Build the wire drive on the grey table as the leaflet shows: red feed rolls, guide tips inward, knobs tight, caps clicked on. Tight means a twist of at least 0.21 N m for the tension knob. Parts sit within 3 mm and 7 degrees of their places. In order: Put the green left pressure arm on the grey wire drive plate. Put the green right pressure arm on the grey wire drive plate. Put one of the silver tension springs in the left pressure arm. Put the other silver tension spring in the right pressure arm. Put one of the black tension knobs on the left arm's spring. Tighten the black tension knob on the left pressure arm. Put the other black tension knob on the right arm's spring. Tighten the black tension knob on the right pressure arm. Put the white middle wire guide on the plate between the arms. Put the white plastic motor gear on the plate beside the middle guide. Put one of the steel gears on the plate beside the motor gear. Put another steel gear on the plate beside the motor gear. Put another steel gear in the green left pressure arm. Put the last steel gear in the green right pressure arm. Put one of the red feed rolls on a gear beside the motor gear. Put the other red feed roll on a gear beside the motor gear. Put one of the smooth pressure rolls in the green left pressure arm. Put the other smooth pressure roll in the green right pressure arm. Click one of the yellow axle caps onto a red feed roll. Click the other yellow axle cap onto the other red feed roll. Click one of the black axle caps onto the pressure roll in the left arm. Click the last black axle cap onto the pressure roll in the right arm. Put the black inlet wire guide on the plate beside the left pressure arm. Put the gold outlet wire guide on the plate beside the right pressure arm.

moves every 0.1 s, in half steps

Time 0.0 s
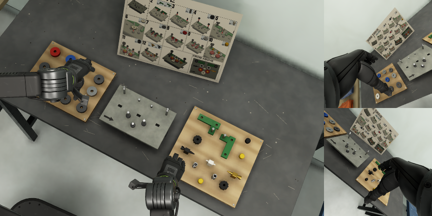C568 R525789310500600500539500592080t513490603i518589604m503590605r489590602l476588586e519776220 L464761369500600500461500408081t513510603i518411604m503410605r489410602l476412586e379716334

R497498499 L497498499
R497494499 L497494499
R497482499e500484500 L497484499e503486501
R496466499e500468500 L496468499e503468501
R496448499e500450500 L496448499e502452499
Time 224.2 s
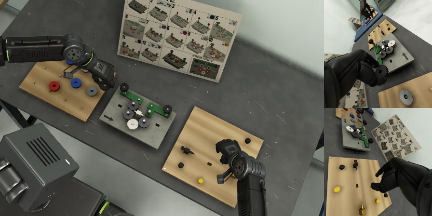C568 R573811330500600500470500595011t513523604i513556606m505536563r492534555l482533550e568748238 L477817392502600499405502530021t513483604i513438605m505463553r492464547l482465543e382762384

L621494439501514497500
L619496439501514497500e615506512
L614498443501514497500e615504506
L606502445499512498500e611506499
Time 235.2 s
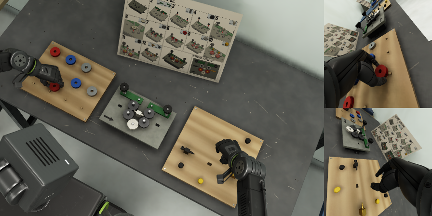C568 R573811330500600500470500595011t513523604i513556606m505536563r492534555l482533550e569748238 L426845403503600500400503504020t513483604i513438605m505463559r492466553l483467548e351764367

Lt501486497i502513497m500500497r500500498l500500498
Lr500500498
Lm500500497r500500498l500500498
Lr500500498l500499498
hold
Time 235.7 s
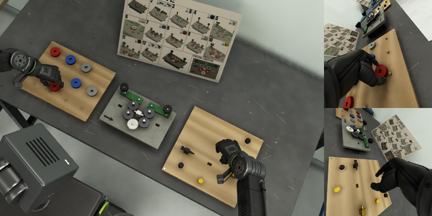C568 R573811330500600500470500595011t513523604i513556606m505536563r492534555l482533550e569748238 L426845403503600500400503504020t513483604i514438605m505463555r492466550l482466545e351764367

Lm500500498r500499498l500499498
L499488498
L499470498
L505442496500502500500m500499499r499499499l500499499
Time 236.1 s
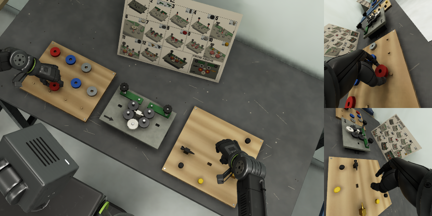C568 R573811330500600500470500595011t513523604i513556606m505536563r492534555l482533550e569748238 L426842403503600500400503504020t513483604i514438605m505463554r492465548l482466543e351763366

L514412491500506500500
L534396483500510500500
L558394471500512500500
L584408461500512500500e525484526
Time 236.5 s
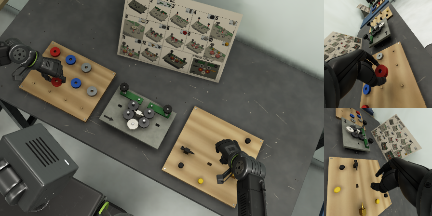C568 R573811330500600500470500595011t513523604i513556606m505536563r492534555l482533550e569748238 L432826400503600500400503509021t513483604i514438605m505462553r491464547l482465543e349759366

L603428453500512500500e544488541
L616448449500514500500e559502548
L622464447500514500500e574506554
L625478444500514500500
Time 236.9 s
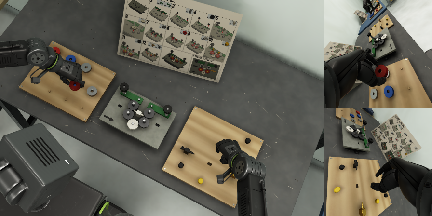C568 R573811330500600500470500595011t513523604i513556606m505536563r492534555l482533550e569748238 L451818392502600500401502517021t513483604i514438605m505462553r491464547l482465543e358758373

L627488443500512500500
L627494443499512498500
L625498444499512498500
L621500445499512498500
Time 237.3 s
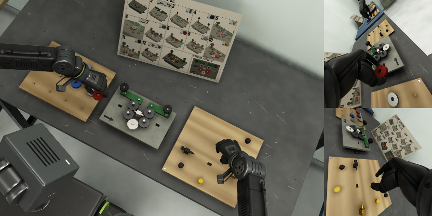C568 R573811330500600500470500595011t513523604i513556606m505536563r492534555l482533550e568748238 L472817383502600499403502524021t513483604i514438605m505462553r491464547l482465543e374761381

L613502447499512498500e612512530
L603506453501512497500
L588508460501512497500
L573512466501512497500
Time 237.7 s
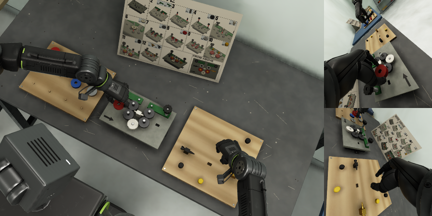C568 R573811330500600500470500595011t513523604i513556606m505536563r492534555l482533550e568748238 L488818376502600499405502530021t513483604i514438605m505462553r491464547l482465543e392763386

L557516474499512498500t502487497i500513497
L540520481499510498500
L522522489
L506520494
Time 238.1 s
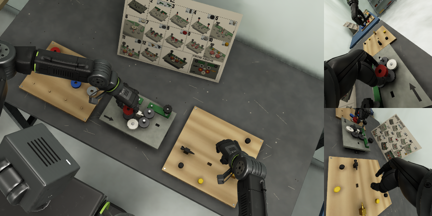C568 R573811330500600500470500595011t513523604i513556606m505536563r492534555l482533550e568748238 L496822373502600499406503535021t513483604i512438605m505462553r491464547l482465543e401766386

L499514496
L497508499
hold
hold
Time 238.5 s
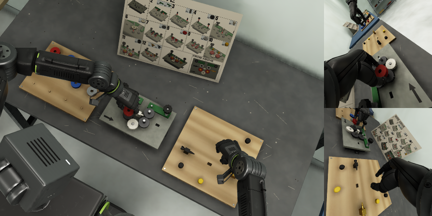C568 R573811330500600500470500595011t513523604i513556606m505536563r492534555l482533550e568748238 L496824372503600499407503535021t514483604i512438605m505462553r491464547l482465543e401767385

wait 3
L496498499t500487498
L494498500
hold
hold
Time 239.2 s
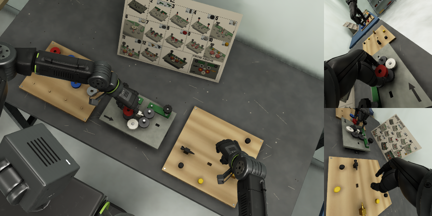C568 R573811330500600500470500595011t513523604i513556606m505536563r492534555l482533550e568748238 L496824373503600499407503535021t513484604i512438605m505462553r491464547l482465543e401767385

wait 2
L495502497500502500500
L495506497
L495510497t499486497
L496510499
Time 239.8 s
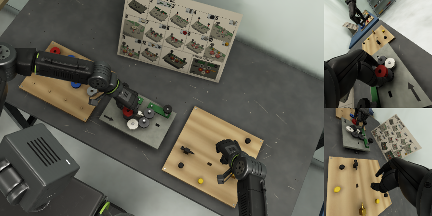C568 R573811330500600500470500595011t513523604i513556606m505536563r492534555l482533550e568748238 L496825373503600499407503536021t513484604i512438605m505462553r491464547l482465543e401768385

L497512499
L497512499
L497512499
L497512499
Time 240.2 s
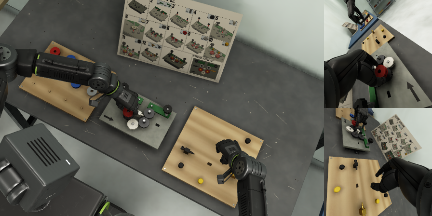C568 R573811330500600500470500595011t513523604i513556606m505536563r492534555l482533550e568748238 L496827372503600499407503536021t511483604i512438605m505462553r491464547l482465543e401769385

L496514499
L496512501
L496512501t502487497
L498512501
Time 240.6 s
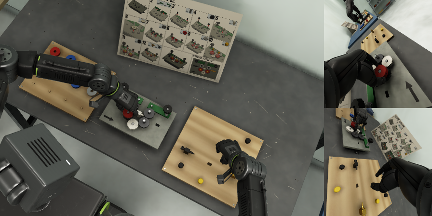C568 R573811330500600500470500595011t513523604i513556606m505536563r492534555l482533550e568748238 L496829372503600499407503536020t511483604i512438605m505462553r491464547l482465543e401770384

L497512499
L497512499
L496508499
hold
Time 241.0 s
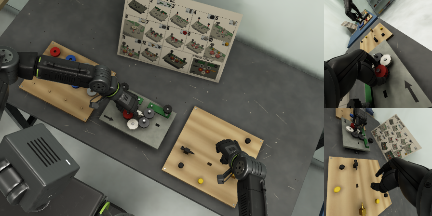C568 R573811330500600500470500595011t513523604i513556606m505536563r492534555l482533550e568748238 L496831372503600499407503536020t512483604i512438605m505462553r491464547l482465543e401771384

hold
Lt500491498i502510498
Lt500497500i501504500
Lt500501500i500499500
L497500499t500501500
Lt500502500i499499500
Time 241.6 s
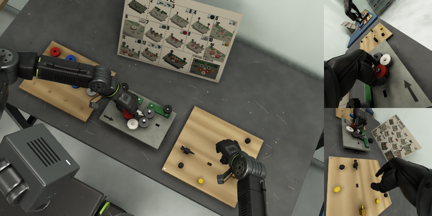C568 R573811330500600500470500595011t513523604i513556606m505536563r492534555l482533550e568748238 L496832372503600499407503536023t512484604i512435605m505462553r491464547l482465543e401771384

Lt500503500i500498500
Lt500503500i500498500
Lt500503500m500500501r500500501l500500501
L497496499m500501504l500501503
L497480499m500500505r500501505l500501502
L492462502t501502500i501498500m500500505r500501503l501502504
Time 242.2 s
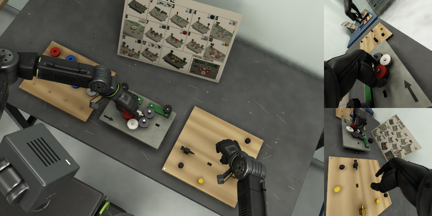C568 R573811330500600500470500595011t513523604i513556606m505536563r492534555l482533550e568748238 L496831372503600499407503536027t512488604i512433605m505463555r491465548l481465545e401771384

L474446519502496499500t501503500i501497500m500500505l500500503e476466510
L452442540500494500500m500501504r500500502e452460509
L429450562500490500500l500500501
L413466576500490500500l500500501
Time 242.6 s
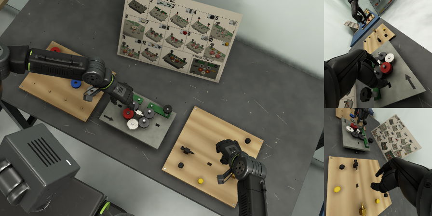C568 R573811330500600500470500595011t513523604i513556606m505536563r492534555l482533550e568748238 L491823376503600499406503534031t513491604i513431605m505463561r491465552l481466548e394766385

L403482585500490500500r500500502
L400492588500490500500
L400496588501490502500l501500501
L400500588501490502500r500500501
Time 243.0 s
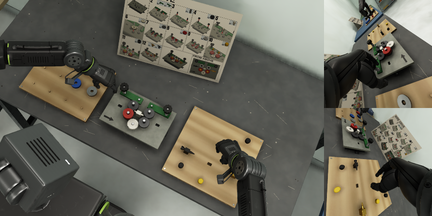C568 R573811330500600500470500595011t513523604i513556606m505536563r492534555l482533550e568748238 L476820390503600500404503528031t513491604i513431605m505464562r491466554l481466549e380764383

L400502588500490500500e441492481
L398504589500488500500r500501501l500501500e448488483
L398504589500488500500
L398506589501488502500l500501500
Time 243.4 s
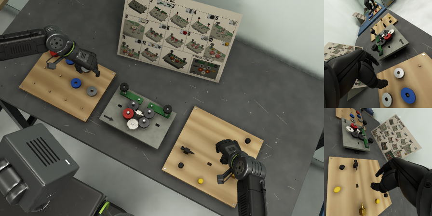C568 R573811330500600500470500595011t513523604i513556606m505536563r492534555l482533550e568748238 L458821407503600500402503522031t513491604i513431605m505464562r491466556l482467549e371762380

L400510588500490500500l501500501
L400512588500490500500
L403518585500490500500
L405520585501488502500
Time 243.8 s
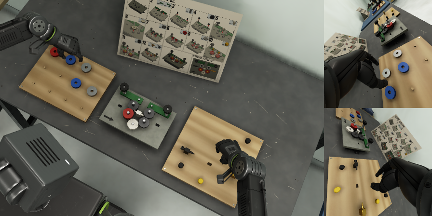C568 R573811330500600500470500595011t513523604i513556606m505536563r492534555l482533550e568748238 L441823422503600499401503516031t513491604i513431605m505464562r491466556l482467550e367763377

L413526578501488502500
L421530569501488502500e517510507
L432534557503490501500
L446538547503490501500
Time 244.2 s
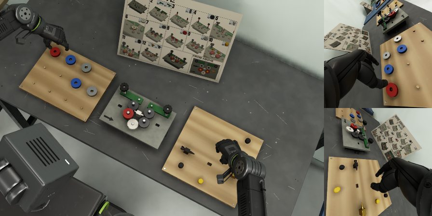C568 R573811330500600500470500595011t513523604i513556606m505536563r492534555l482533550e568748238 L428827434503600499400503509031t513491604i513431605m505464562r491466556l482467550e368765378

L460540534503490501500
L473542521500490500500
L487536511500492500500
L493528504
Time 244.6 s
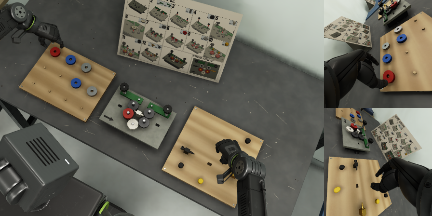C568 R573811330500600500470500595011t513523604i513556606m505536563r492534555l482533550e568748238 L423834439503600499400503504031t513491604i513431605m505464562r491466556l482467550e371769378

L498518501
L499512498
hold
hold
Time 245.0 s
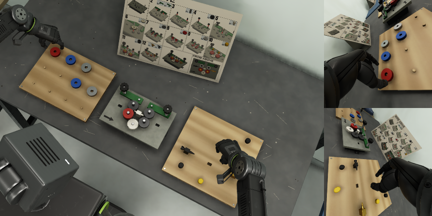C568 R573811330500600500470500595011t513523604i513556606m505536563r492534555l482533550e568748238 L422837439503600500400503503031t513491604i513431605m505464562r491466556l482467550e372770378

hold
hold
hold
L499498498
L501498497
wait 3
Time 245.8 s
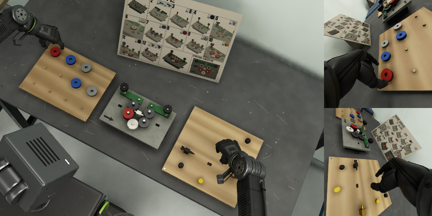C568 R573811330500600500470500595011t513523604i513556606m505536563r492534555l482533550e568748238 L423837439503600500400503503031t513491604i513431605m505464562r491466556l482467550e372770378

L499510498
L497522497
L497534497
L499536496
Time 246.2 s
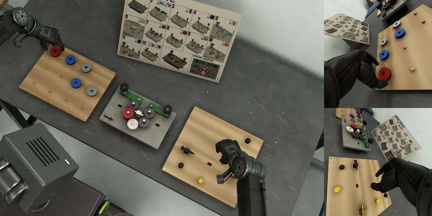C568 R573811330500600500470500595011t513523604i513556606m505536563r492534555l482533550e568748238 L422840439503600500400503503031t513491604i513431605m505464562r491466556l482467550e373772378

L499530498
L499522498
L499512498
hold
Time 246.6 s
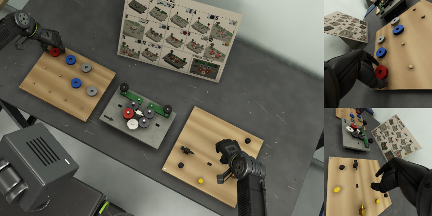C568 R573811330500600500470500595011t513523604i513556606m505536563r492534555l482533550e568748238 L423845439503600500400503503031t513491604i513431605m505464562r491466556l482467550e376774378

hold
Lt500497500i500503500
Lt500491500i500509500
Lt500498500i500502500
Lt500494500i500506500r500500499l500500499
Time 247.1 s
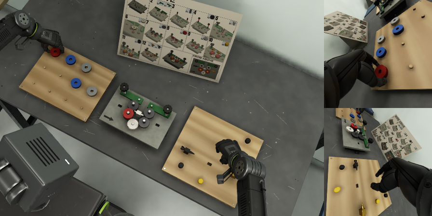C568 R573811330500600500470500595011t513523604i513556606m505536563r492534555l482533550e568748238 L423845439503600500400503503024t513486604i513435605m505464562r491466556l482467550e376774378

Lt501490499i501509499m500500497r500500497l500500498
Lt501486498i501513498
Lm500500497r500500497l501500498
Lt500486497i501513497m500500497l501500498
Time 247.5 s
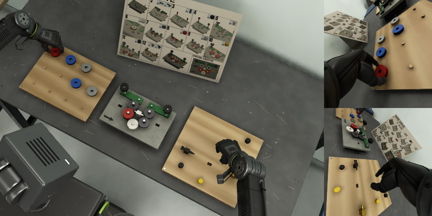C568 R573811330500600500470500595011t513523604i513556606m505536563r492534555l482533550e568748238 L423845439503600500400503503021t513484604i513438605m505463559r492467553l482467548e376774378

Li501514497r500500498
Lm500500497r500500498l500500498
Lr500500498l500500498
hold
Lm500500498r500499498l500500498
L499488498
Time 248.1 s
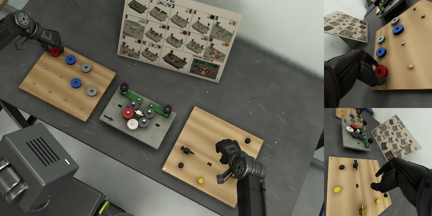C568 R573811330500600500470500595011t513523604i513556606m505536563r492534555l482533550e568748238 L423845439503600500400503503020t513483604i512438605m505463555r492467549l482467544e376774378

L499470498
L506442492502502499500m500499499r500499499l500499499
L517412482500508500500e464450499
L535400466500512500500
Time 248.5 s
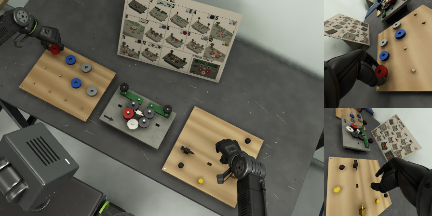C568 R573811330500600500470500595011t513523604i513556606m505536563r492534555l482533550e568748238 L423839439503600500400503504021t513483604i512438605m505463553r492465548l482466543e372770378

L557400448500514500500
L577416432500514500500r500499499l500499500
L590432419500514500500
L598448412497516499500
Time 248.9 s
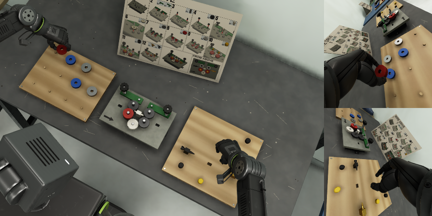C568 R573811330500600500470500595011t513523604i513556606m505536563r492534555l482533550e568748238 L435823429502600501401502512021t513483604i512438605m505462553r492464547l482465543e367763378

L601462409497516499500e516486512
L605474406497516499500
L606480406500514500500
L608486405499514498500
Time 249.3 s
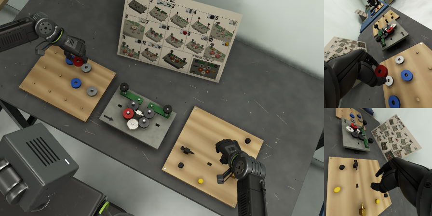C568 R573811330500600500470500595011t513523604i513556606m505536563r492534555l482533550e568748238 L452818414502600500402502521021t513483604i512438605m505462553r492464547l482465543e369761379

L606490406499516498500
L606496406499516498500e564504524
L605498406500516500500
L605498408500514500500
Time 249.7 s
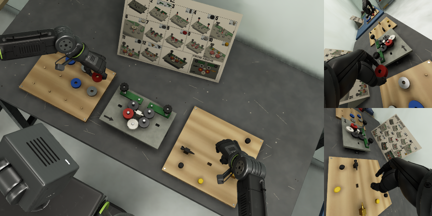C568 R573811330500600500470500595011t513523604i513556606m505536563r492534555l482533550e568748238 L470817399502600500404502529021t513483604i512438605m505462553r492464547l482465543e379762383

L605498406500514500500
L605500408499514498500
L605502406499516498500e596508512
L600504412499516498500e597506507
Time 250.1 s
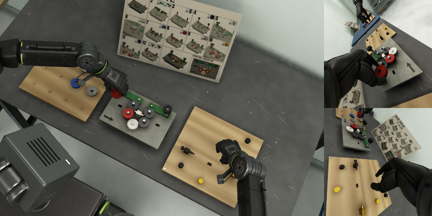C568 R573811330500600500470500595011t513523604i513556606m505536563r492534555l482533550e568748238 L485817386502600500407502536021t513483604i512438605m505462553r492464547l482465543e393764386

L593504416499514498500
L583506425499514498500
L573506433499514498500
L560510443500514500500
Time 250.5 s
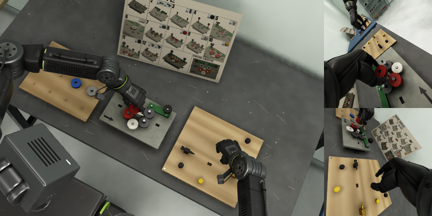C568 R573811330500600500470500595011t513523604i513556606m505536563r492534555l482533550e568748238 L503819371502600499411502545021t513483604i512438605m505462553r492464547l482465543e408765386

L549514455500514500500
L534518468501512497500
L519520481501508497500t499486497
L505518490
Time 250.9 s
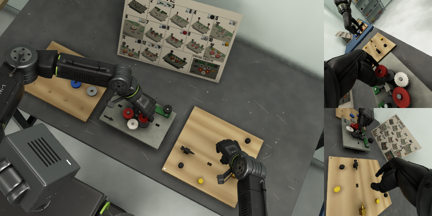C568 R573811330500600500470500595011t513523604i513556606m505536563r492534555l482533550e568748238 L510821366502600499414502551021t513483604i512438605m505462553r492464547l482465543e417768384

L499514496
hold
hold
hold
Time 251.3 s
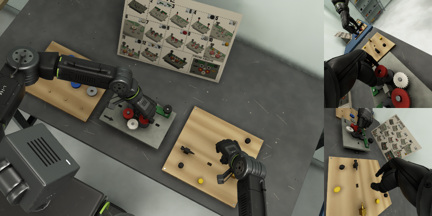C568 R573811330500600500470500595011t513523604i513556606m505536563r492534555l482533550e568748238 L510824365502600499414502551021t511483604i512438605m505462553r492464547l482465543e417769383

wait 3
L496498499
hold
Lt502487497
hold
hold
L496500499
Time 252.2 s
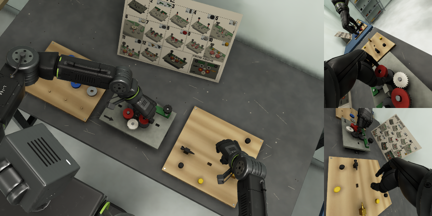C568 R573811330500600500470500595011t513523604i513556606m505536563r492534555l482533550e568748238 L510824365502600499414502551021t512484604i512438605m505462553r492464547l482465543e417769383

L495504497
L495508497498500501500
L495510497
L496512499
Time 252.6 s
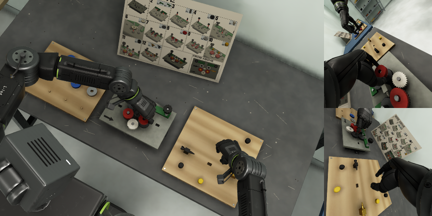C568 R573811330500600500470500595011t513523604i513556606m505536563r492534555l482533550e568748238 L510825365502600498414503551021t512484604i512438605m505462553r492464547l482465543e417769383

L497512499e506502498
L497512499
L497512499
L497512499
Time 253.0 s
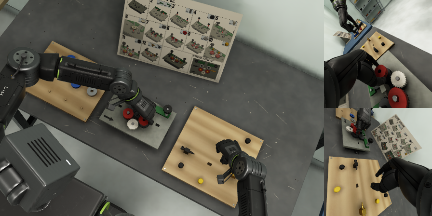C568 R573811330500600500470500595011t513523604i513556606m505536563r492534555l482533550e568748238 L510827365502600498414502551021t512483604i512438605m505462553r492464547l482465543e417770383

L496512499
L496512499
L496512499
L497512499
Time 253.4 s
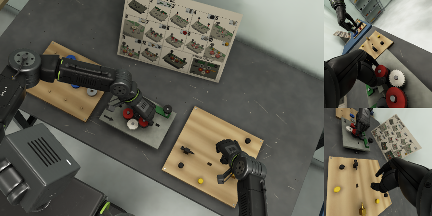C568 R573811330500600500470500595011t513523604i513556606m505536563r492534555l482533550e568748238 L510830365502600498414503551021t512483604i512438605m505462553r492464547l482465543e417771382

L497512499
L496510499
hold
hold
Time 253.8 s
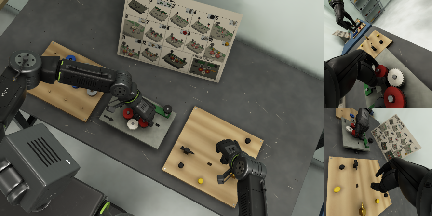C568 R573811330500600500470500595011t513523604i513556606m505536563r492534555l482533550e568748238 L510831365502600498414503551021t512483604i512438605m505462553r492464547l482465543e418772382

hold
Lt500490498i502511498
Lt500497500i501504500
L497500499t500501500i500499500
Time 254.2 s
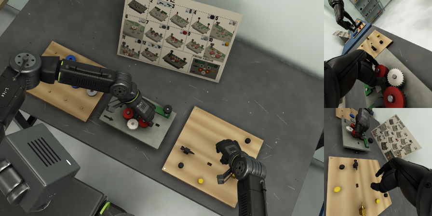C568 R573811330500600500470500595011t513523604i513556606m505536563r492534555l482533550e568748238 L510831365502600498414503551022t512484604i512436605m505462553r492464547l482465543e417772382

Lt500501500
Lt500502500i500499500
Lt500503500i500498500
Li500497500
Li500498500m500500501r500500501l500500501
Lt500502500m500501505r500500503l501502502
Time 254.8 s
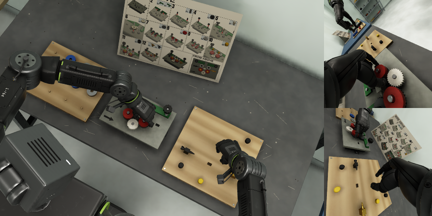C568 R573811330500600500470500595011t513523604i513556606m505536563r492534555l482533550e568748238 L510832365502600498414503551027t512487604i512433605m505462553r492464547l481465543e418772382

Lt501501500m500502506r500501503l500501502
L497496499m500501506r500502505l500501504
L496482499m500500504
L492464501t500503500i500498500m500499503r500501504
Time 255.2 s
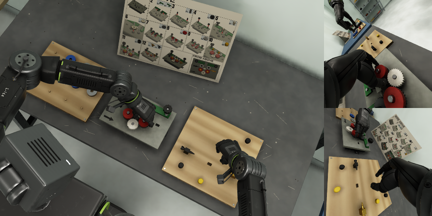C568 R573811330500600500470500595011t513523604i513556606m505536563r492534555l482533550e568748238 L510831365502600498414503551027t513488604i512433605m505464560r492466553l482466547e418772382

L473448515500494500500l501501503
L451442530500486500500
L425452549500480500500r500500501l500500501e418466520
L406466561500478500500e400470515
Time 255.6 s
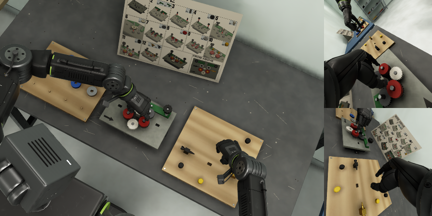C568 R573811330500600500470500595011t513523604i513556606m505536563r492534555l482533550e568748238 L504823369502600499411502546031t512491604i512431605m505463562r492467555l482467550e410767385

L396480569500478500500e396476508
L393488572500478500500l500500501e393480500
L393496572500478500500
L393502572500478500500
